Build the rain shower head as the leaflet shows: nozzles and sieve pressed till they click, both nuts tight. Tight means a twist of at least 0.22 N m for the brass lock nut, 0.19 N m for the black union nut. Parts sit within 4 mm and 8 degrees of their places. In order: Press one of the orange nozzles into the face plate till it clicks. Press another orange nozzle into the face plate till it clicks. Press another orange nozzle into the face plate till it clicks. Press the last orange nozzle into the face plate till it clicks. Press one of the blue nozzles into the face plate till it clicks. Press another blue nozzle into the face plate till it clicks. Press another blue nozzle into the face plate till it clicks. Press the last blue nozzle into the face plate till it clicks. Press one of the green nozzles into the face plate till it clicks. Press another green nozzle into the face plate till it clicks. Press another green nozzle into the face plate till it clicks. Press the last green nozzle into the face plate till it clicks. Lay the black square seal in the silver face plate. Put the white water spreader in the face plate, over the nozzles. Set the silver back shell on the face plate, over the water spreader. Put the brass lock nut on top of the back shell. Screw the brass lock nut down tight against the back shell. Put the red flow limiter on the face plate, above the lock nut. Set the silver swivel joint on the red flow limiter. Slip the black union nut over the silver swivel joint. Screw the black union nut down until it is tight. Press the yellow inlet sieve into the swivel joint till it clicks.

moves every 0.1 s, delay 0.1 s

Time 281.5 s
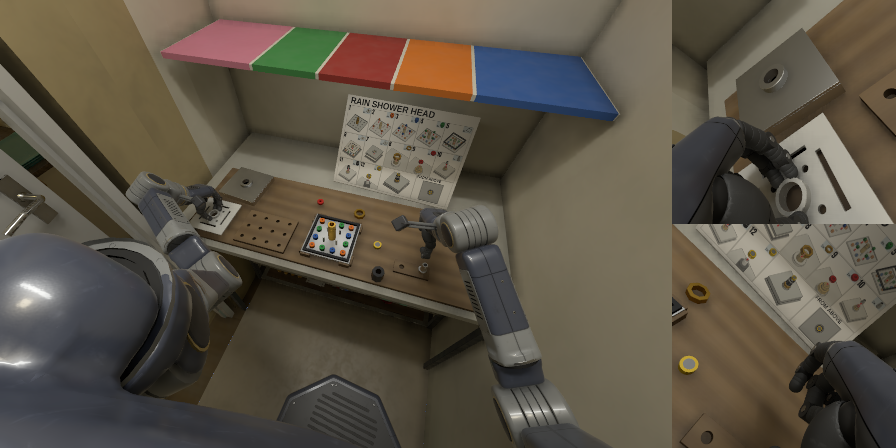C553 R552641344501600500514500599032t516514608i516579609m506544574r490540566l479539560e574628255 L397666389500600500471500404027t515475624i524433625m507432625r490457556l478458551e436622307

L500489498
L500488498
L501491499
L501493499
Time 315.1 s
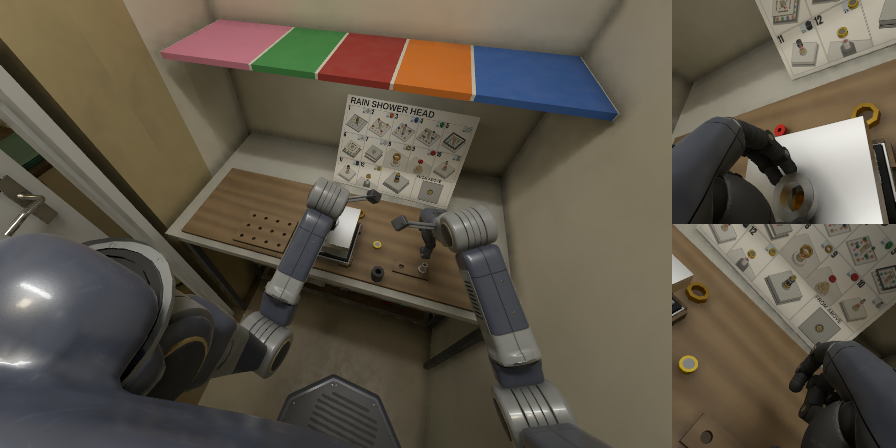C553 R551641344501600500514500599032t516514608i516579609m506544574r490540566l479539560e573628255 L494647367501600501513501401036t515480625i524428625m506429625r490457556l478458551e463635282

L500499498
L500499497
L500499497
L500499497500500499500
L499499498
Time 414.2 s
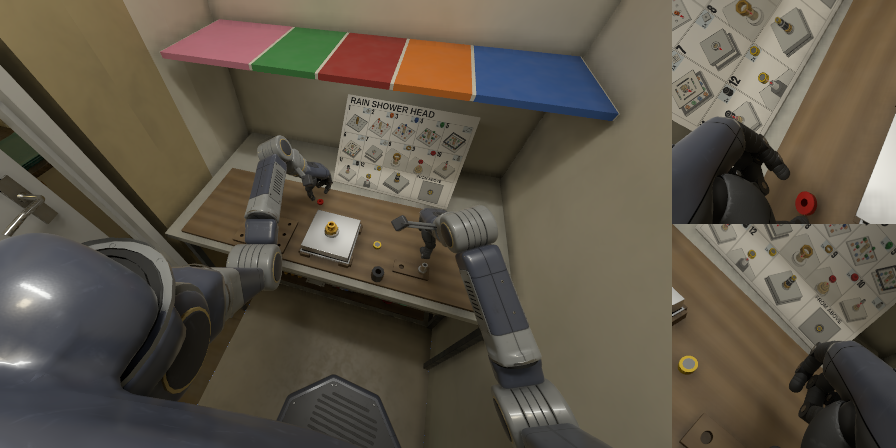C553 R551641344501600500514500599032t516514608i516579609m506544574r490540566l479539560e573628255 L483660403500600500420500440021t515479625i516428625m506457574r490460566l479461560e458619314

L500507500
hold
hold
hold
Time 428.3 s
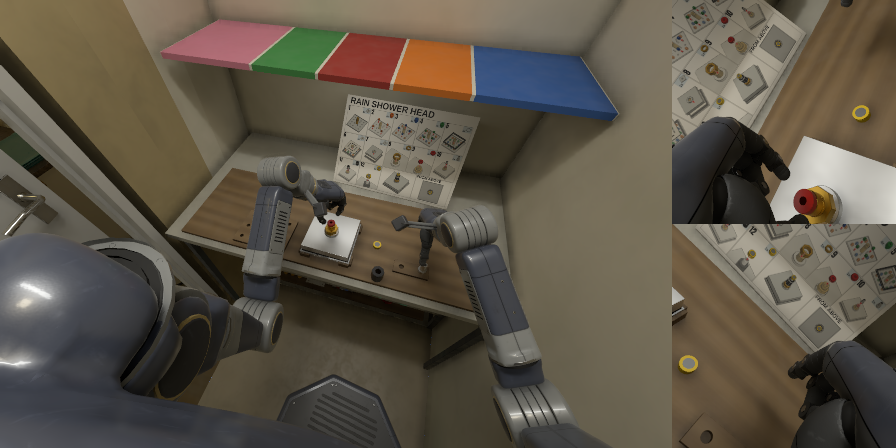C553 R552641344501600500514500599067t515490623i515601625m506544574r490540566l479539560e573628255 L493644367500600500419500441020t515478624i515428625m506457574r490460566l479461560e459633291

R503504496t500511500 L481496509500510500500
R503506495t500511499i500492499 L478496509500511500500
R504507494t500512500i500488500 L477495509500512500500
R506508494t500511500i500487500 L477495510500513500500
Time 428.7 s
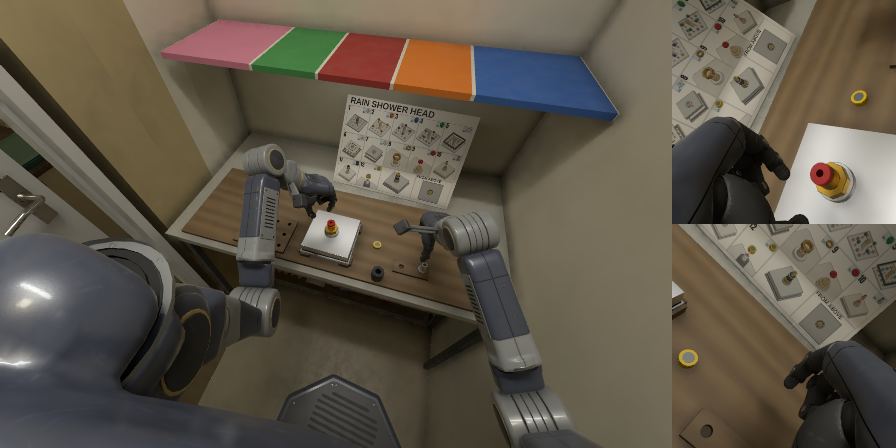C553 R553643343501600500514500599042t515509625i515589625m506544574r490540566l479539560e573629252 L486642371500600500412500453020t515478624i515428625m506457574r490460566l479461560e457631297

R506509494t500510500i500488500 L478496511500513500500
R506511494500500501500t500498500i500499500 L480495511500512500500
R506511495t500503499i501494499m500500499r500500499l500500499 L480495510500512500500
R505511495t500501500i500497500m499500500r500500501l500499500 L479496509500513500500
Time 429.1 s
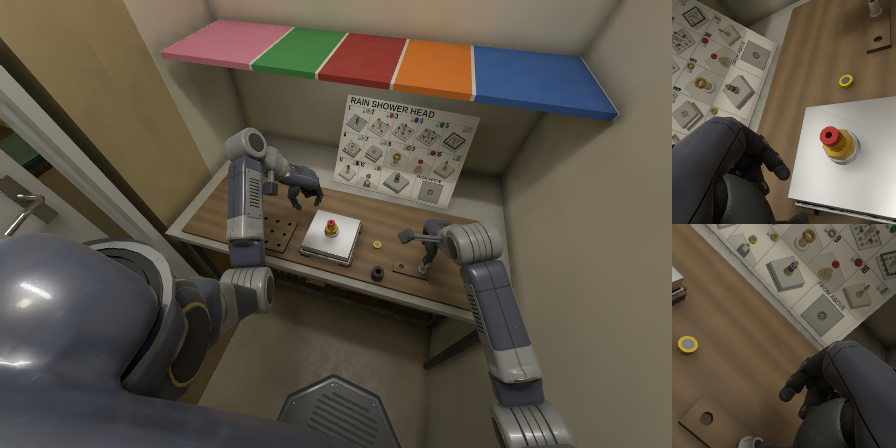C553 R555647341500600500514500599024t515520624i515575625m506544574r490540566l479539560e572631248 L476641376500600500404500471020t515478624i515428625m506457574r490460566l479461560e453626306

R505511496t500504500i500496500m499500500l500500501 L478497509500513500500
R504511496500499500500t500503500i500497500m500500501r500500501l500500501 L477496510500512500500
R503509497t500504499i500496499m501500500r500500499l500501500 L478495510500512500500
R502508497t501511498i501489498m501500497r500500497l500500497 L479495510500512500500
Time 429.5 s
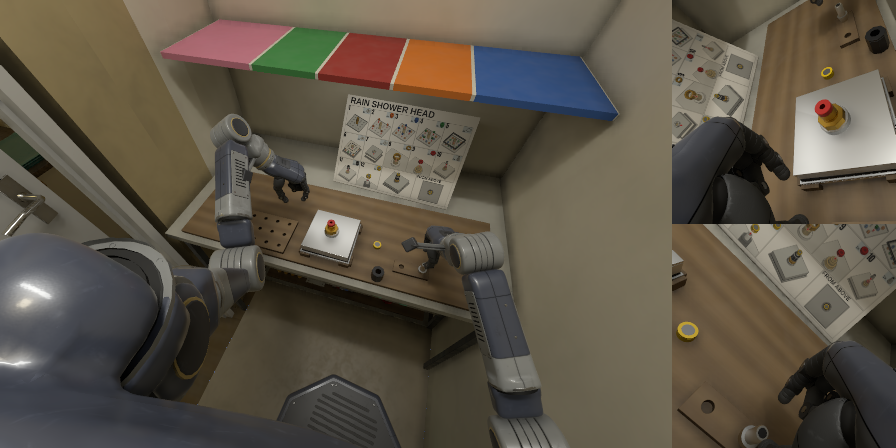C553 R557652340500600500513500599020t515522624i515572625m506543574r490540567l479539560e570633244 L466639381500600500401500490020t515478624i515428625m506457574r490460566l479461560e448620314

R501506498t500501500i500499500m500501500r500500499l500500499 L480495509500511500500
R501504498t500505499i500495499m500500499r500500499l500500499 L485496507500508500500
Rt499496501i499505501m500500502r500500502l500500501 L491497504501505501500
R501500499i499503501 L495497501
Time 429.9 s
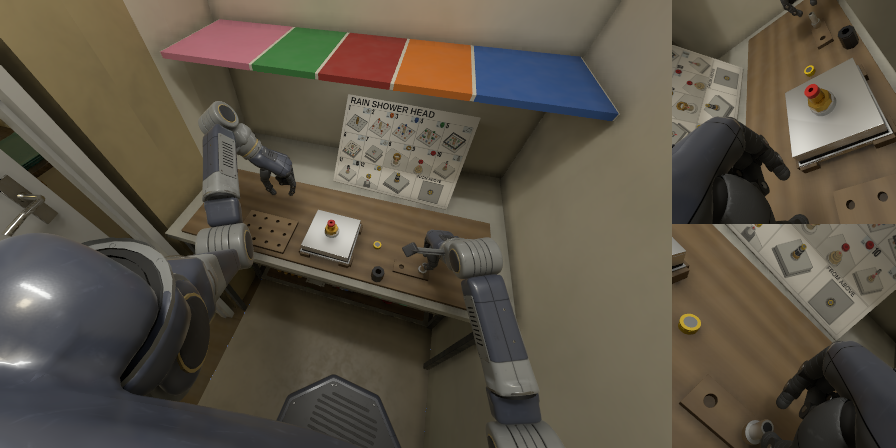C553 R558655339500600500513500599012t516528623i516566624m506544573r490540565l479539558e569633242 L458638386501600499400501506020t515478624i515428625m506457574r490460566l479461560e443612321

L499498499500501500500
hold
hold
hold
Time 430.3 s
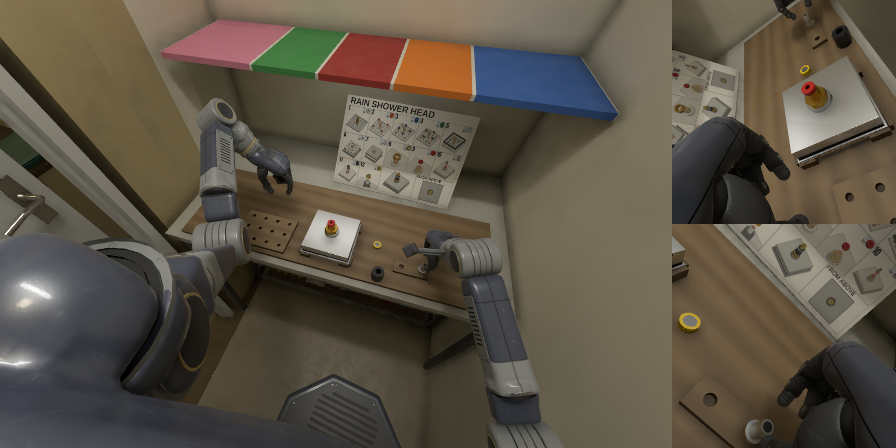C553 R558655339500600500513500599016t515525624i515569625m507544574r490540566l478539559e569633242 L457637386500600500400501509020t515478624i515428625m506457574r490460566l479461560e442611322

hold
hold
L501499499
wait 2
L501499498
hold
R500502498t500502500i500498500
R499505498t501507499i501493499m500500498r500500498l500500499
R499508498t500502500i500498500m499500500r500500499l501500500
R500509498t500505499i500495499m500500499r500500499l500500499
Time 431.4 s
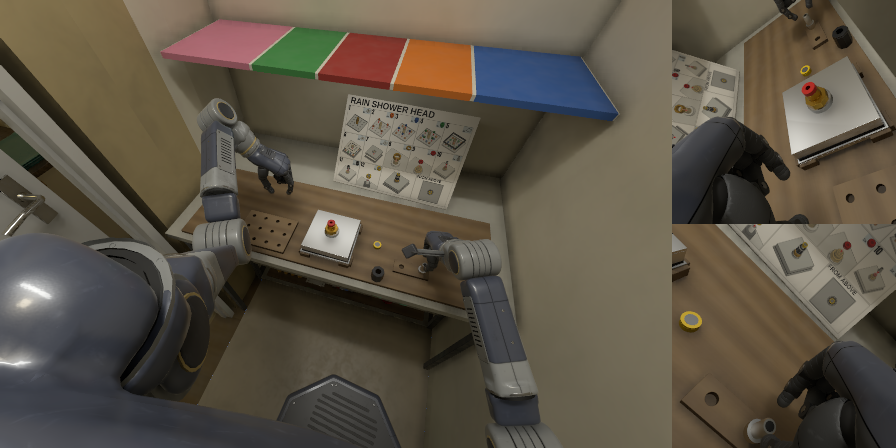C553 R558656339500600500513500599013t515527624i515567625m507544574r490540566l478539559e569634241 L457637386500600500400501509020t515478624i515428625m506457574r490460566l479461560e443611322

R500509498t499497501i499502501m500500501r500500501l500500501
R500509498l500500501
R501508498
R501505498i500501500
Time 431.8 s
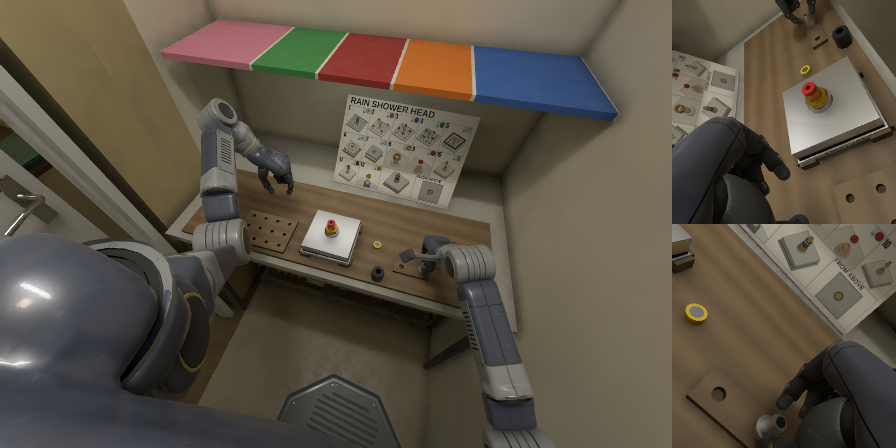C553 R558660339500600500513500599011t515529624i515566625m507543574r490540566l479539559e567634239 L457637386500600500400501509020t515478624i515428625m506457574r490460566l479461560e443611322

R501502499
hold
hold
hold
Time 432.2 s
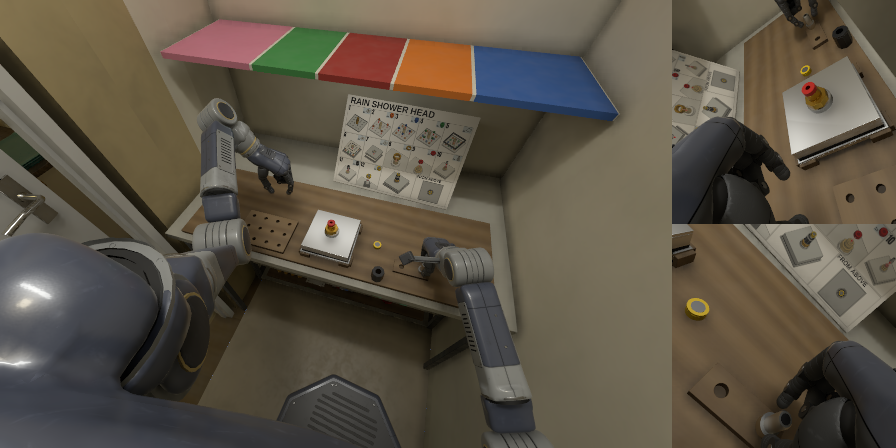C553 R558662339500600500513500599014t515526625i515567626m507543574r490540566l479539560e567635239 L457637386500600500400501509020t515478624i515428625m506457574r490460566l479461560e443611322

Rt500506500i500494500
hold
R501499498t500506500i500493500
Rt500505500i501493500
R501500499t500505500i501493500
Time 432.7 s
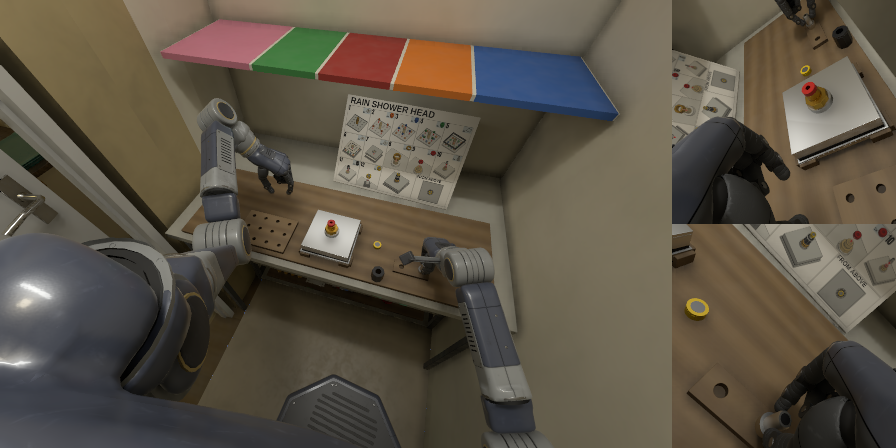C553 R558662338500600500513500599005t515532625i515561626m507543574r490540566l479539560e567635238 L457637386500600500400501509020t515478624i515428625m506457574r490460566l479461560e443611322

Rt501504499i501496499
Rt501508497i501492497m500500498r500500498l500500498
Rt501510496i501491496m500500497r500500497l501500497
Rt501512497i502489497m500500497
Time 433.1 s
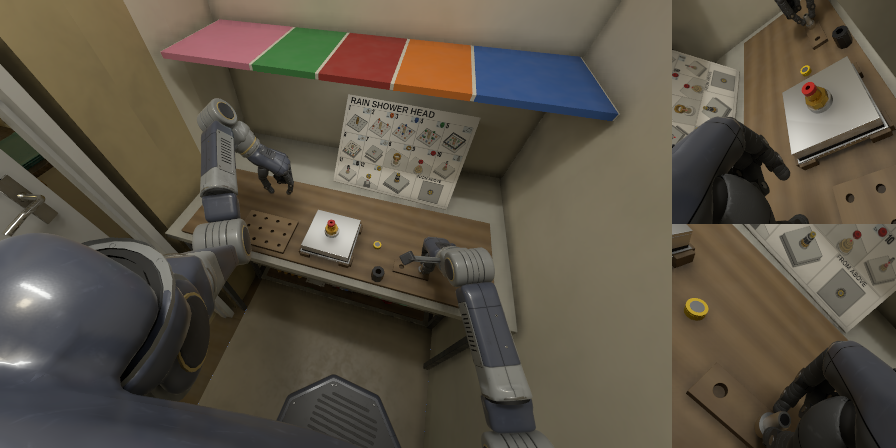C553 R558662339500600500513500599004t515533625i516559626m507544573r490540565l479539559e567635239 L457637386500600500400501509020t515478624i515428625m506457574r490460566l479461560e443611322

Rt501511497m500500497r500500497l501501497
Ri502489497m500500497r500500497
hold
Rm500500497r500500497l500500498
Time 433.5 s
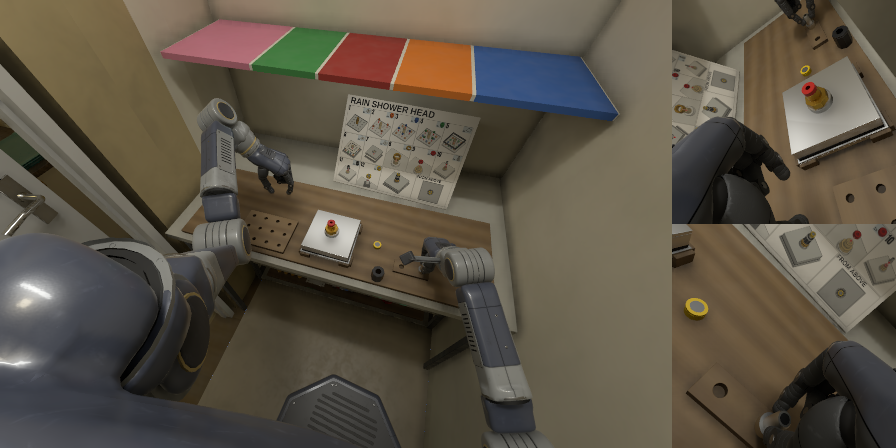C553 R558662339500600500513500599003t515533625i516559626m507544569r490540561l479540555e567635239 L457637386500600500400501509020t515478624i515428625m506457574r490460566l479461560e443611322

hold
Rm500500497r500500497l500500498
hold
Rm500500497r499501498l500501498
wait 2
R500498498m500501498r500501499l500501499
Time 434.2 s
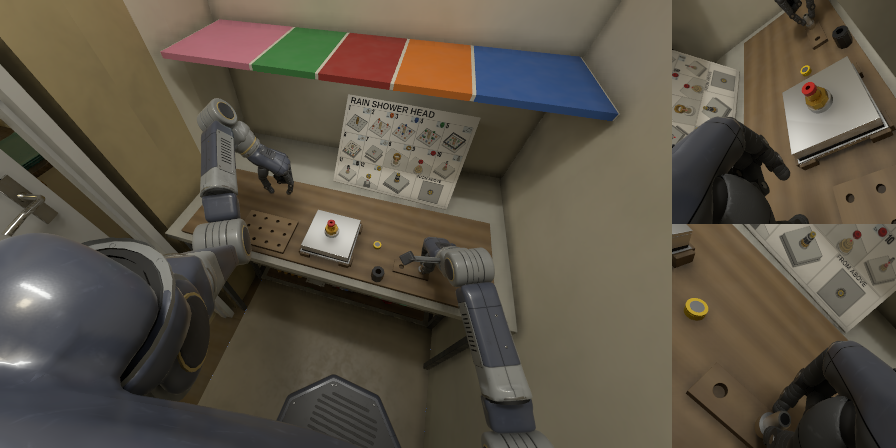C553 R558662339500600500513500599003t515533625i516559626m507544564r490541557l479541552e567635239 L457637386500600500400501509020t515478624i515428625m506457574r490460566l479461560e443611322

R500497498
R500496499
R501495499r500502499
R501493499
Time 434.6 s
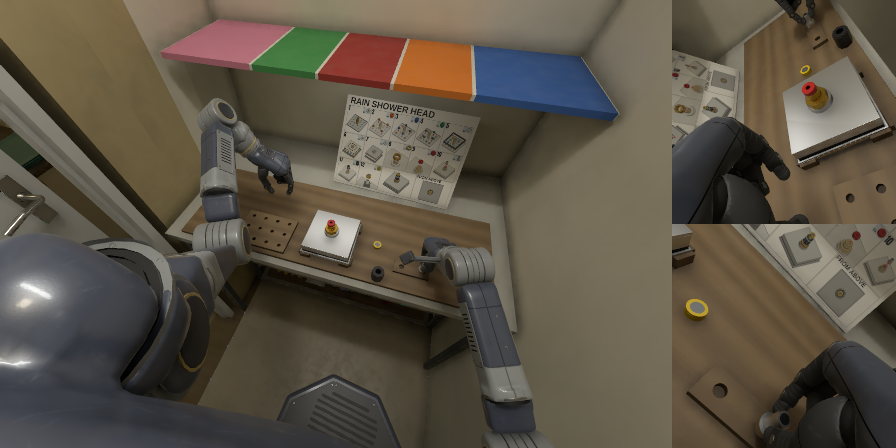C553 R558662338500600500513500599004t515533625i516559626m507545562r490541556l478542551e567635239 L457637386500600499400501509020t515478624i515428625m506457574r490460566l479461560e443611322

R500492499
R500491499
R500491498
R500491498
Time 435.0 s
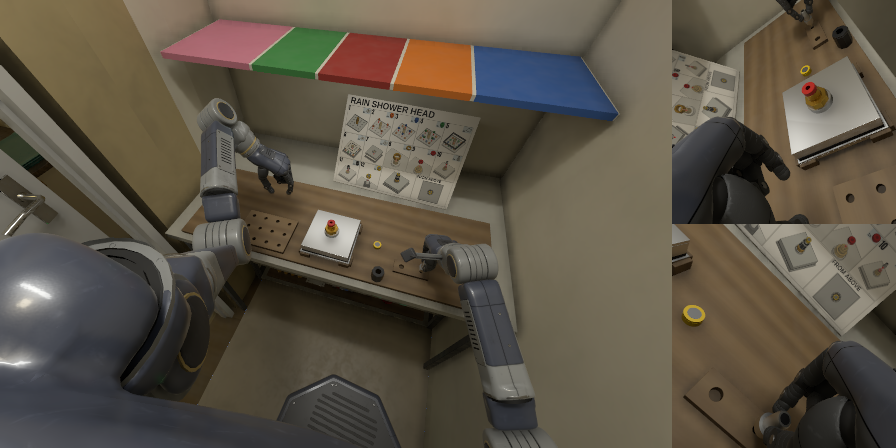C553 R558658338500600500513500599004t515533625i516559626m507545562r490543556l478542551e568634240 L457637386500600500400501509020t515478624i515428625m506457574r490460566l479461560e443611322

R500491499
R500492499
R500493499
hold
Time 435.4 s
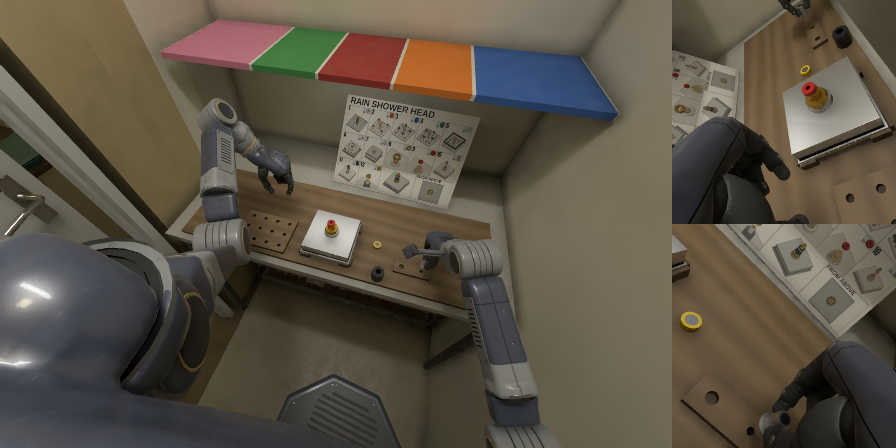C553 R558655338500600500513500599004t515533625i516559626m507545562r490543556l478542551e569634241 L457637386500600500400501509020t515478624i515428625m506457574r490460566l479461560e443611322

hold
hold
R496494500
R492487502500499500500
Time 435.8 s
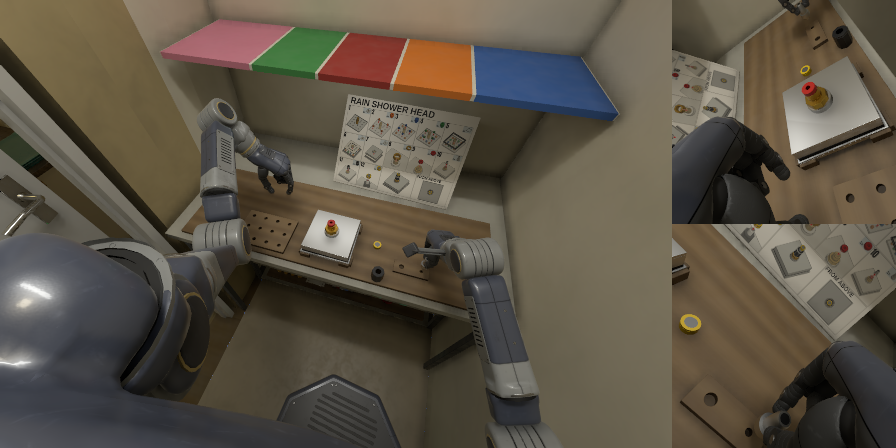C553 R558654338500600500513500599004t515533625i516559626m507545562r490543556l478542551e569634241 L457637386500600500400501509020t515478624i515428625m506457574r490460566l479461560e443611322

R488481504500498500500
R485478505500498500500
R483478506500498500500
R482480508500497500500e508489522
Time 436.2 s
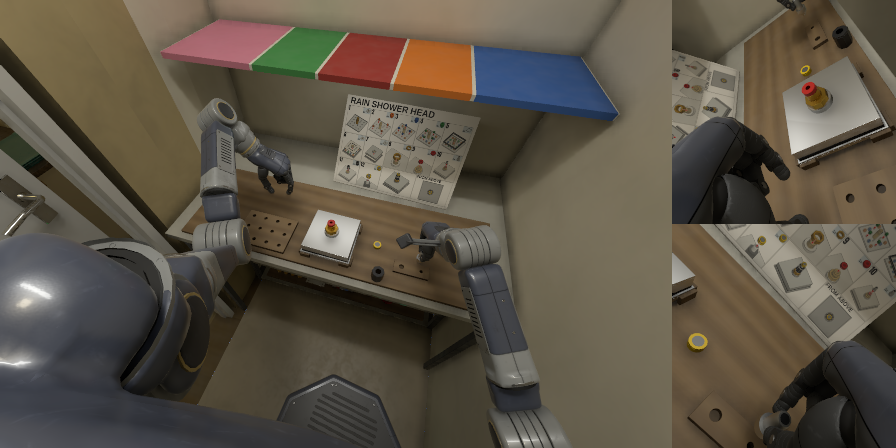C553 R553647340500600500511500599004t515533625i516559626m507545562r490543556l478542551e571631248 L457637386500600500400500509020t515478624i515428625m506457574r490460566l479461560e443611322

R480486510501497500500
R476492510501497500500t502510497
R474495510500496501500
R474495511500496501500
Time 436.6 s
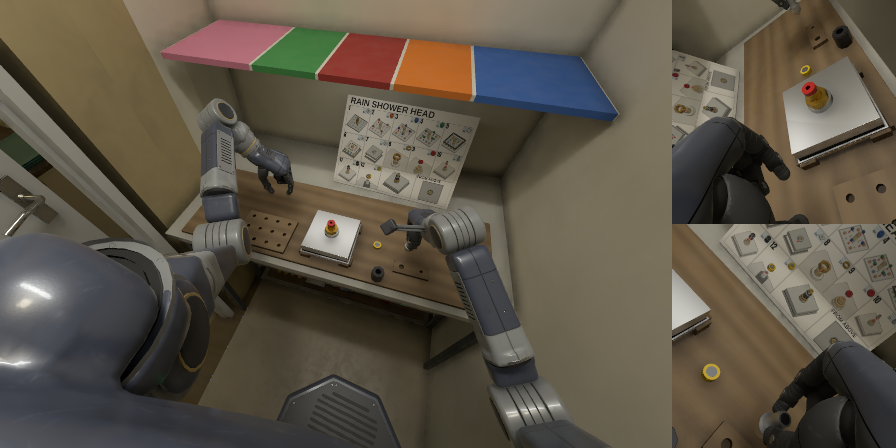C553 R543641345501600500506500600004t515533625i516559626m507545562r490543556l478542551e572627256 L457638386500600500400500509020t515478624i515428625m506457574r490460566l479461560e443611322

R475495512500496500500
R474496511500496500500
R474495510501497500500
R474495509501497500500
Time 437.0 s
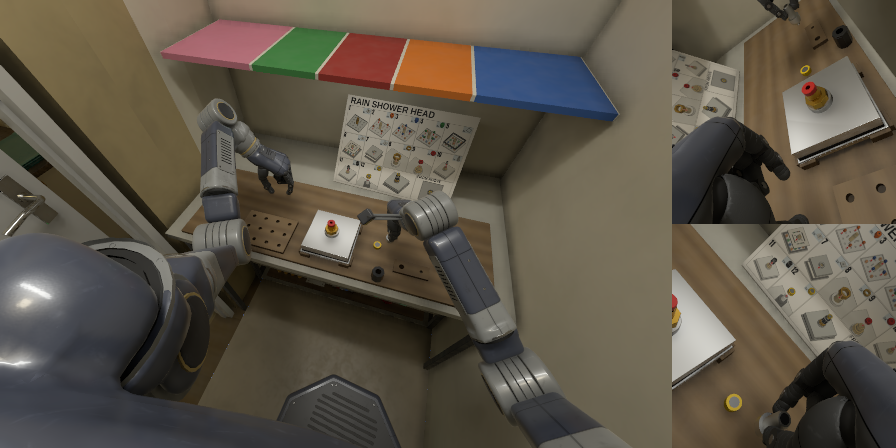C553 R532639350500600499500501600004t516533625i516559626m507545562r490543556l478542551e570623265 L457638386500600500400500509020t515478624i515428625m506457574r490460566l479461560e443611322

R474495510500496500500
R473496511500496501500
R473496511501497501500
R473495511501497500500e490486518
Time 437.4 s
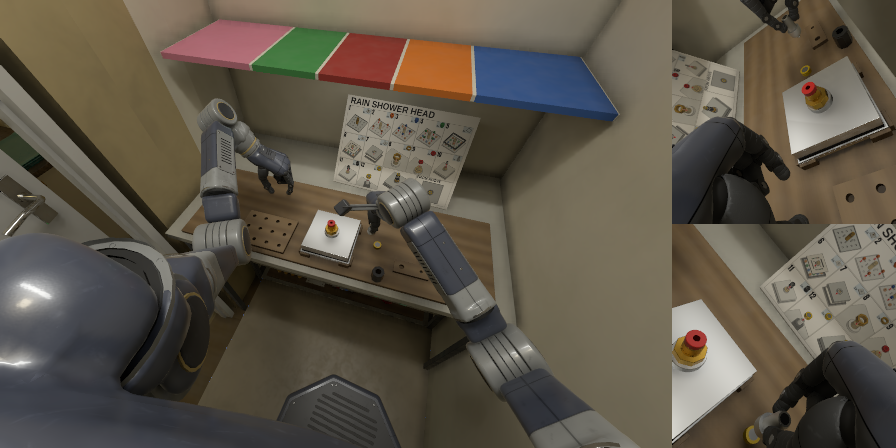C553 R519638356500600500495500600004t516533625i516559626m507545562r490543556l478542551e565619273 L457638386500600500400500509020t515478624i515428625m506457574r490460566l479461560e443611322

R473494511500496500500
R473494511500496500500
R473497511501497501500
R474499511501498501500
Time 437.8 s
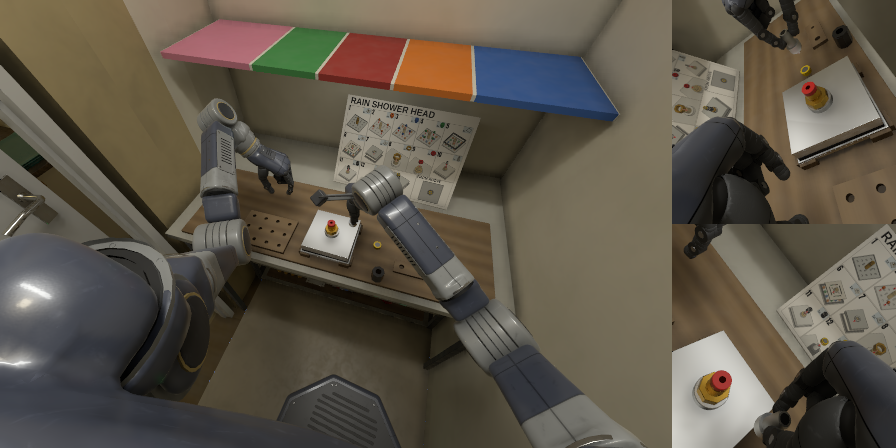C553 R507636361500600499489501599004t516533625i516559626m507545562r490543556l478542551e560612280 L457638386500600500400500509020t515478624i515428625m506457574r490460566l479461560e443611322

R476501510
R478503508
R485507505
R493509502
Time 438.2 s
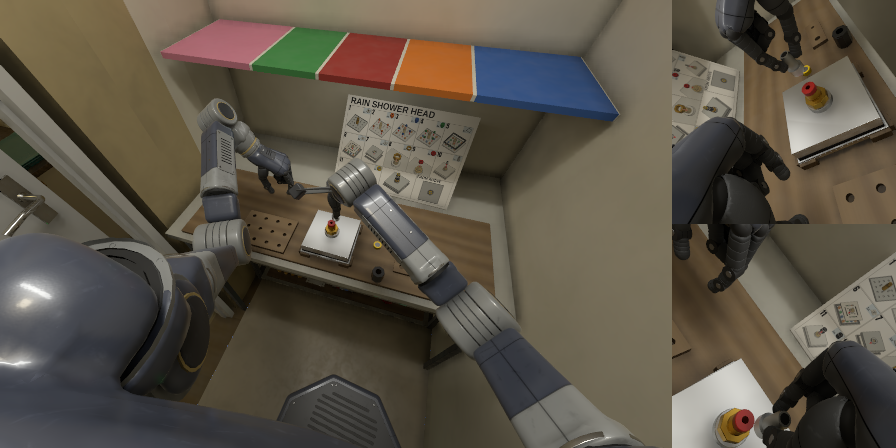C553 R496637366500600500487500599004t516533625i516559626m507545562r490543556l478542551e552608285 L457638386500600500400500509020t515478624i515428625m506457574r490460566l479461560e443611322

R498506500t502509498i501490497
R500502498t501506499i501493498m500500502r500500501l500500501
Rm500499503r500499503l500499502
Rm500499504r500499503l501499503
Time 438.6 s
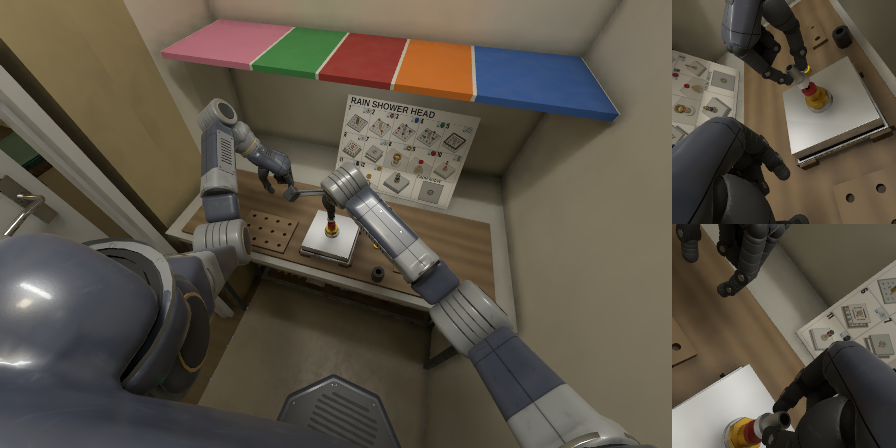C553 R494640367500600500488500599004t516533625i516559626m507545562r490543556l478542551e551608285 L457638386500600500400501509020t515478624i515428625m506457574r490460566l479461560e443611322

Rr500499503
hold
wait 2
R501499498m500500501l500499501
R502500498
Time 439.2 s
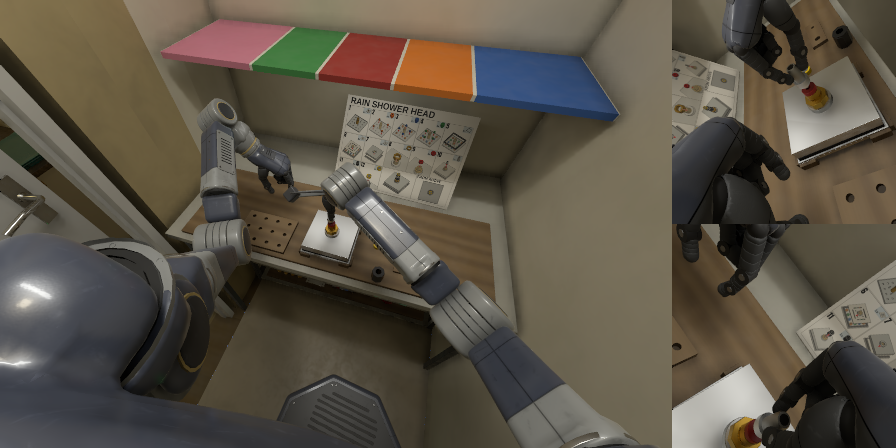C553 R494640367500600500488500599004t516533625i516559626m507544567r490542560l479541554e551608285 L457638386500600499400501509020t515478624i515428625m506457574r490460566l479461560e443611322

hold
R501500499
R500500498
R500500498
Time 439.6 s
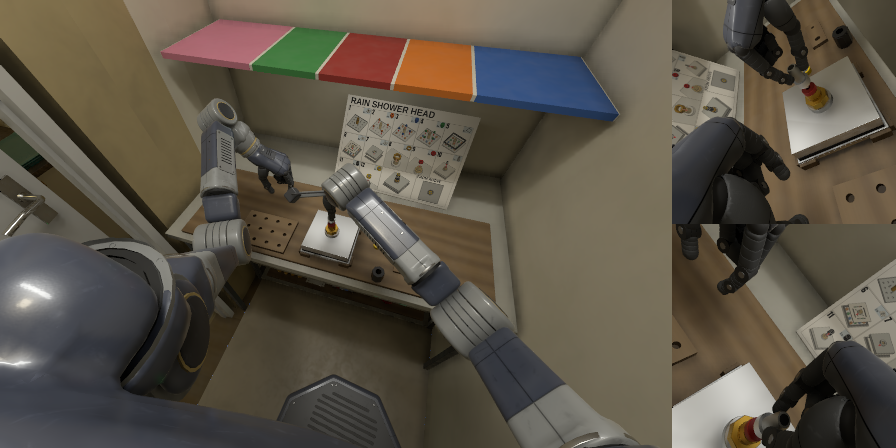C553 R494640367500600500488500599004t516533625i516559626m507544567r490542560l479540555e551608284 L457637386500600500400501509020t515478624i515428625m506457574r490460566l479461560e443611322

hold
hold
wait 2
R502498498
hold
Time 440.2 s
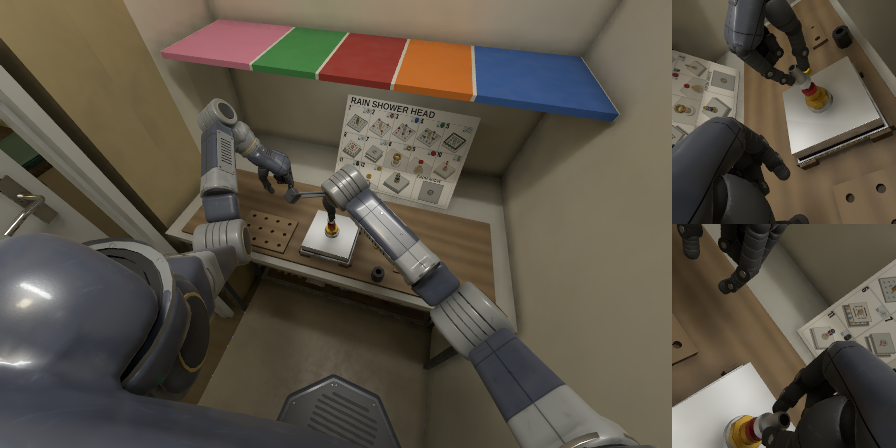C553 R494640367500600500488500599004t516533625i516559626m507544567r490542560l479540555e551608284 L457638386500600500400501509020t515478624i515428625m506457574r490460566l479461560e443611322

hold
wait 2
R501500499
hold
R500500499
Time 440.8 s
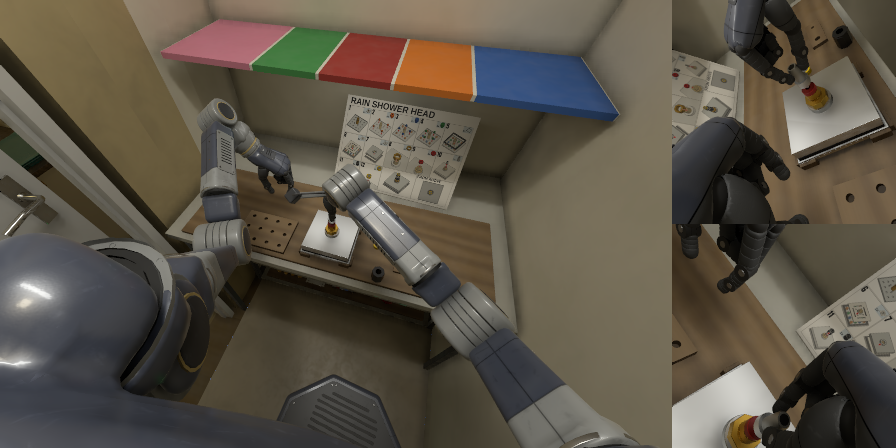C553 R495640367500600500488500599004t516533625i516559626m507544567r490542560l479540555e551608284 L457638386500600500400501509020t515478624i515428625m506457574r490460566l479461560e443611322

R500500499
R500500498
R500500498
R500500498
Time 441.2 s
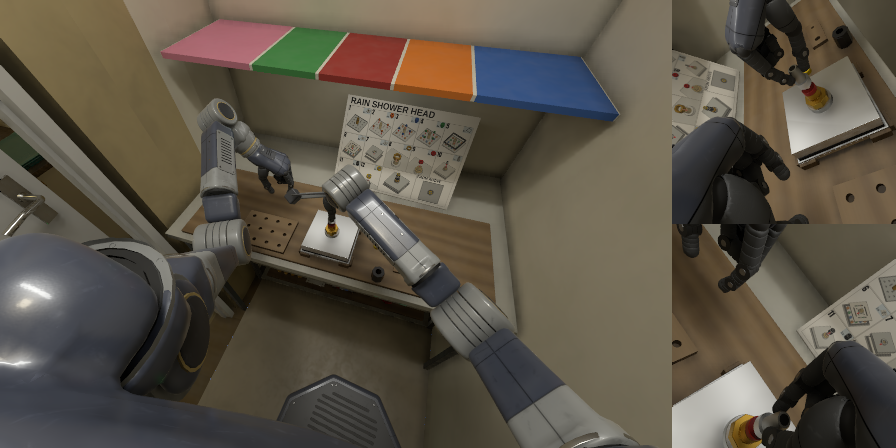C553 R494641367500600500488500599004t516533625i516559626m507544567r490542560l479540555e551609284 L457638386500600500400501509020t515478624i515428625m506457574r490460566l479461560e443611322

R501501498
R501501499
hold
R501500499
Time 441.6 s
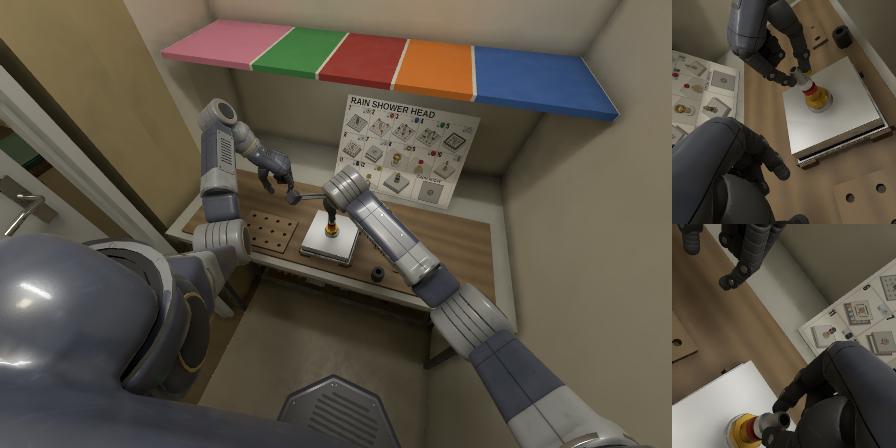C553 R494642367500600500488500599004t516533625i516559626m507544567r490542560l479540555e551609284 L457637386500600500400501509020t515478624i515428625m506457574r490460566l479461560e443611322

hold
R500501498
R500501498
hold
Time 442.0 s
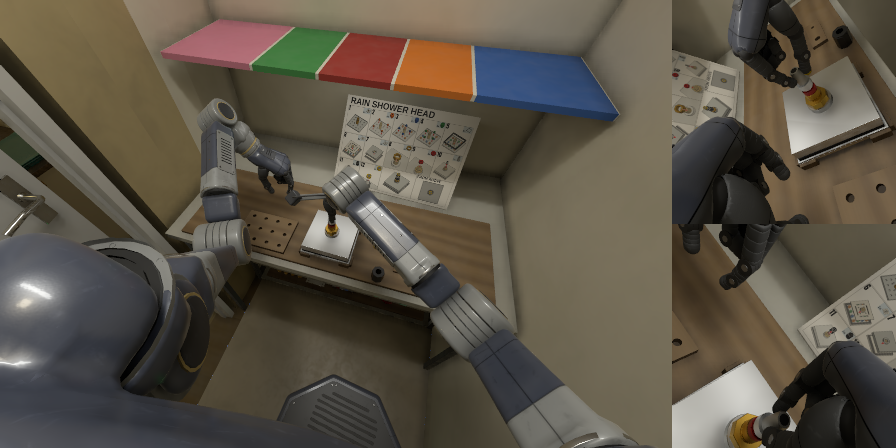C553 R494642367500600500488500599004t516533625i516559626m507544567r490542560l479540555e551609284 L457638386500600500400501509020t515478624i515428625m506457574r490460566l479461560e443611322

R501501499
R501502499
R501499498
Rt500508498
hold
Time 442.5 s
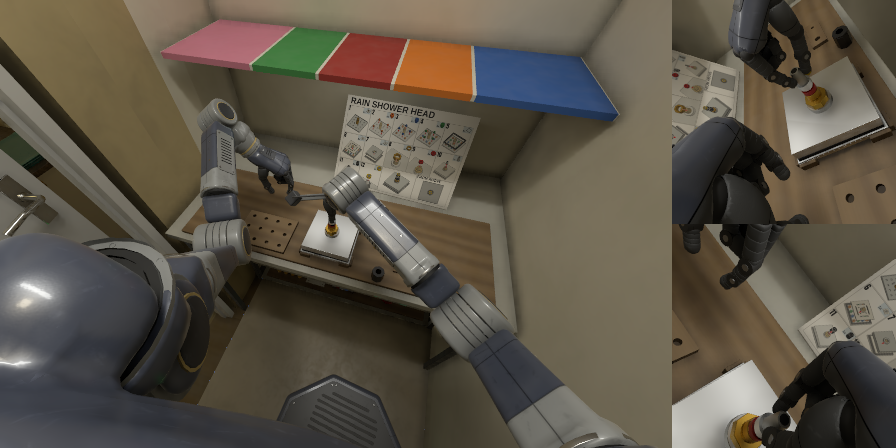C553 R494642367500600500488500599004t516533625i516559626m507544567r490542560l479540555e551609284 L457638386500600500400501509020t515478624i515428625m506457574r490460566l479461560e443611322

hold
hold
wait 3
R501500499
R501501500
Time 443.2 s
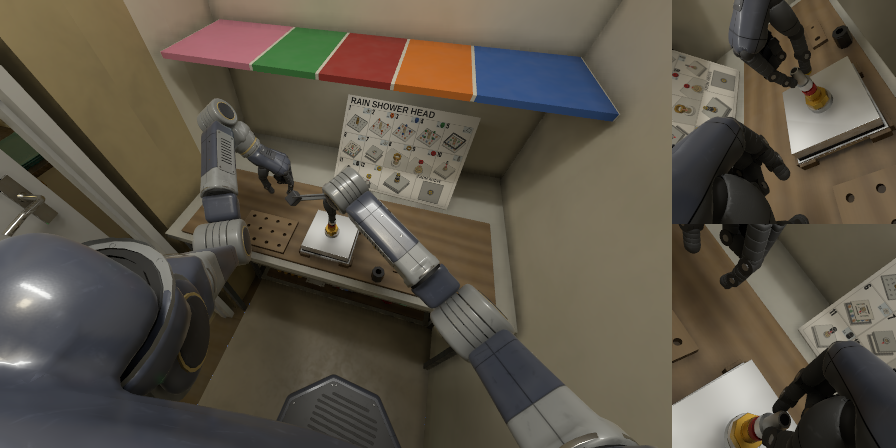C553 R494642367500600500488500599004t516533625i516559626m507544567r490542560l479540555e551609284 L457637386500600500400501509020t515478624i515428625m506457574r490460566l479461560e443611322

hold
R500502499
R500503499i501492498
R501499499t501510497i501491497m500500499l500501499
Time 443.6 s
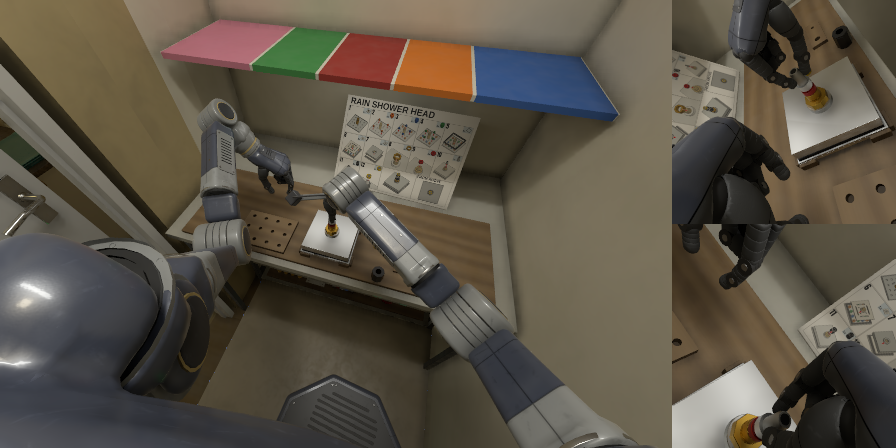C553 R494642367500600500488500599004t516533625i516559626m507544567r490542560l479540555e551609284 L457637386500600500400501509020t515478624i515428625m506457574r490460566l479461560e443611322

Rm500500498r500500499
Rr500501498l500501498
Rm500501498
hold
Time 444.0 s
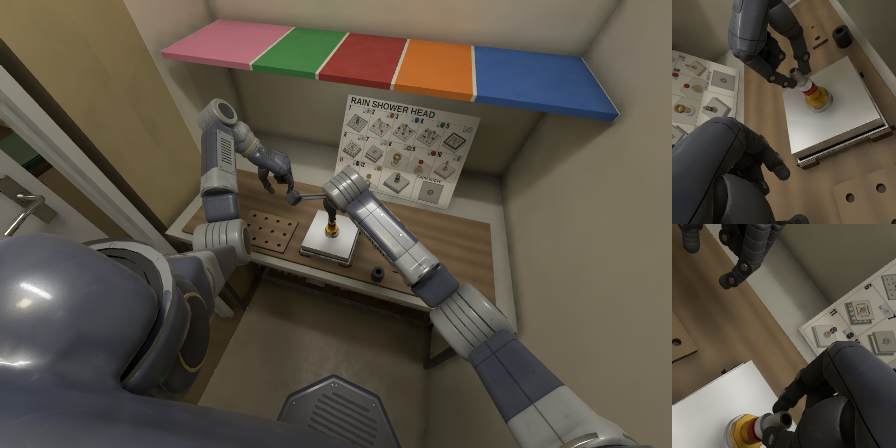C553 R494642367500600500488500599003t516533625i516559626m507544566r490542559l478541553e551609284 L457638386500600499400501509020t515478624i515428625m506457574r490460566l479461560e443611322

hold
Rt501508498i501492498
Rt500503499i500497499
Rt500499500i500501500
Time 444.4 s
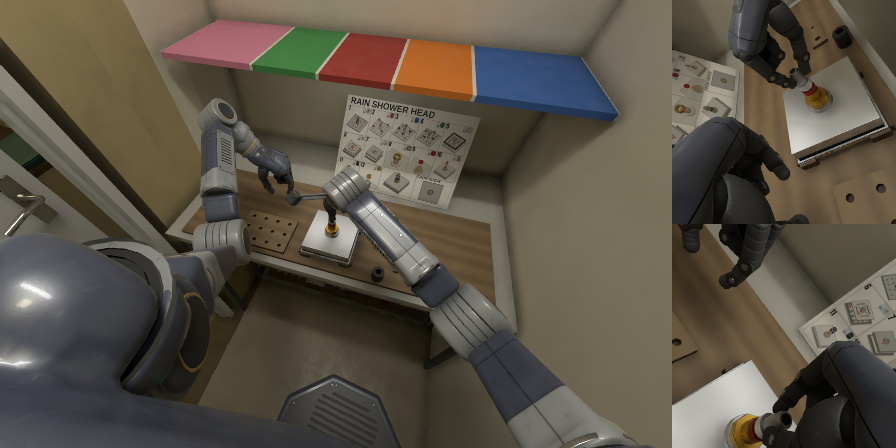C553 R494642367500600500488500599004t516533625i516559626m507545565r490543558l478541552e551609284 L457637386500600500400501509020t515478624i515428625m506457574r490460566l479461560e443611322

Rt500498500i500502500
Rt500497500i500503500
Rt500496500i499504500
Rt500493499i499509499m500499503r500499503l500499502
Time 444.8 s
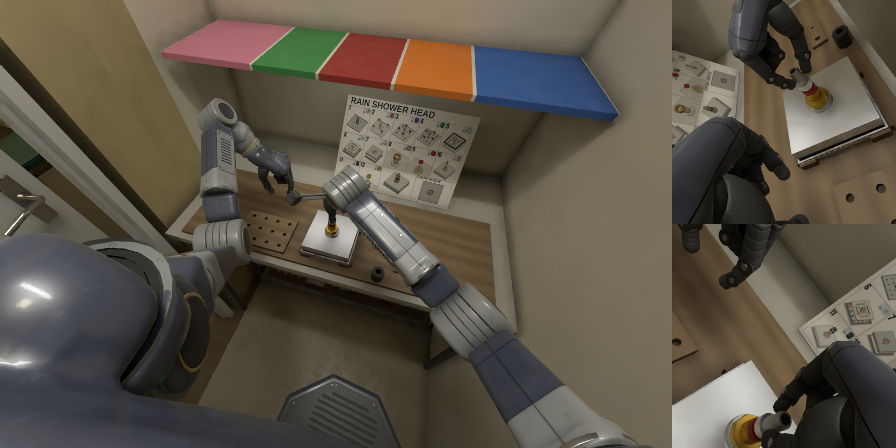C553 R494642367500600500488500599008t515530625i516561626m507545565r490543558l478541552e551609284 L457638386500600500400501509020t515478624i515428625m506457574r490460566l479461560e443611322

Rt500495499i499507499m500499505r500498504l501498503
Rt500498500m499501504r499500504l501499505
Ri500501500m499501504r499501503
Rm500500502r500500502l500500503
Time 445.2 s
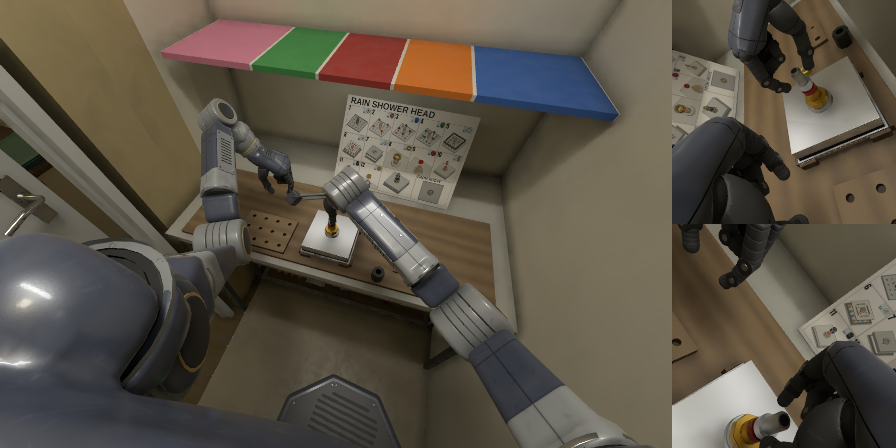C553 R494642367500600500488500599017t515525624i515569625m506545569r490541562l479539556e551609284 L457638386500600500400501509020t515478624i515428625m506457574r490460566l479461560e443611322

Ri500499500m500500502r500500502
Rm500500502l500500502
Rm500500502r500499501l500500501
Rr500499501
Rm500500502
Rr500499501
Rm500499501
Rm500499501
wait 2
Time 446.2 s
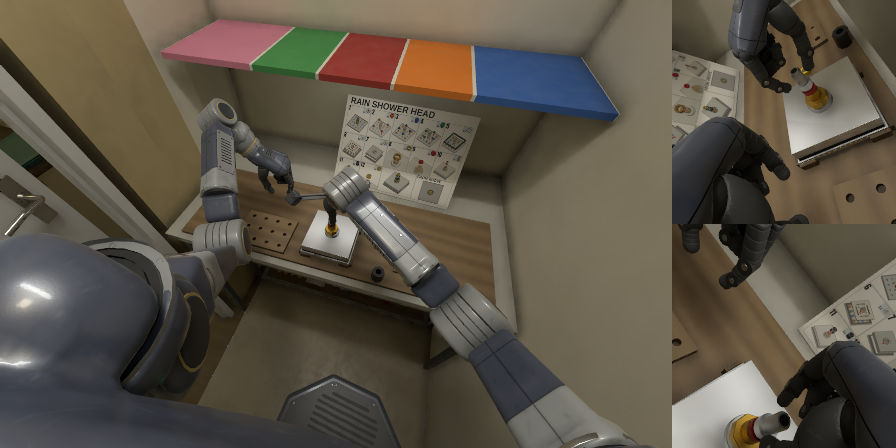C553 R494642367500600500488500599016t515525625i515569625m506543574r490540566l479539559e551609284 L457638386500600500400501509020t515478624i515428625m506457574r490460566l479461560e443611322

R500497498
R500494498
R500490499
R500487500
R500485499
